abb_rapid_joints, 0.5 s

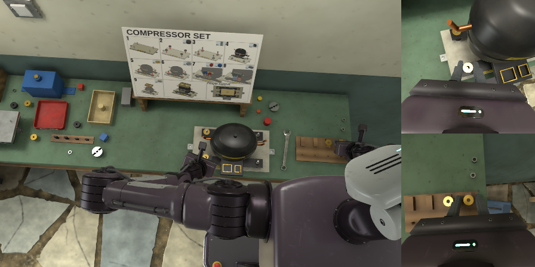R joints 60 54 -125 99 0 -40 -70, 419 -254 28, 50 0 -87, 0 -100 1, 34. L joints 25 76 -97 113 18 -24 -115, 325 274 66, 54 -20 -82, -34 -94 0, 24. Torso joints 941. Base. Camera -15 275 1339, 32 2 -95, 5 -100 0
T_ROB_R: MoveAbsJ [60.0,53.6,-125.1,98.9,-0.5,-40.1,-70.1], vmax, fine, tool0;
T_ROB_R: g_MoveTo 34.3;
T_ROB_L: MoveAbsJ [24.6,76.2,-97.5,112.7,17.9,-23.9,-115.4], vmax, fine, tool0;
T_ROB_L: g_MoveTo 24.4;
Set_torso [940.9];
Set_base [0.0,0.0,0.0];

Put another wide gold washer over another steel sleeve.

T_ROB_R: MoveAbsJ [60.1,53.7,-125.1,99.0,-0.7,-40.1,-70.0], vmax, fine, tool0;
T_ROB_R: g_MoveTo 28.3;
T_ROB_L: MoveAbsJ [24.6,76.0,-97.5,112.4,17.7,-23.9,-115.3], vmax, fine, tool0;
T_ROB_L: g_MoveTo 22.3;
Set_base [-0.1,0.1,0.0];
